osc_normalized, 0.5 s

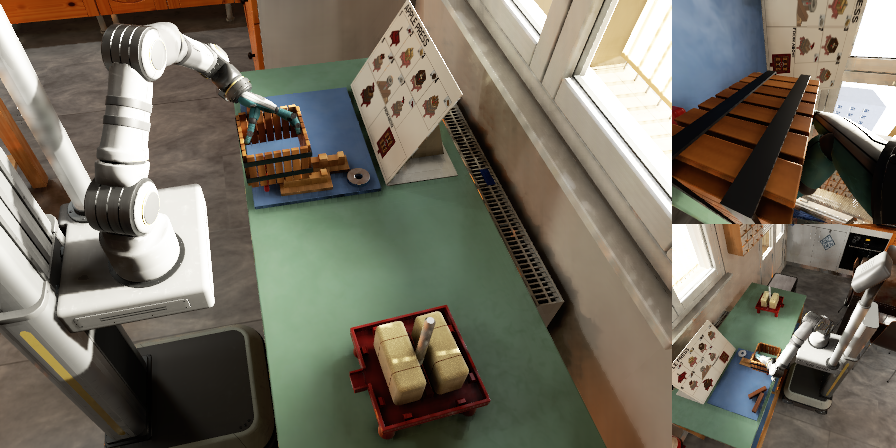R 346 262 147, -3 -73 -69, 100 -8 5, 81, tips 1 -12 99, 18 110 89, 3 110 92. Base. Camera 289 -677 987, 14 61 -78, 98 -22 1

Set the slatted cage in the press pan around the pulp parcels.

[0.081, -0.126, 0.007, 0.006, 0.006, 0.001, -1.00, 0.000, 0.000, 0.000, 0.000, 0.000, 0.000, 0.006, -0.004, 0.007, 0.000, 0.000, 0.000]
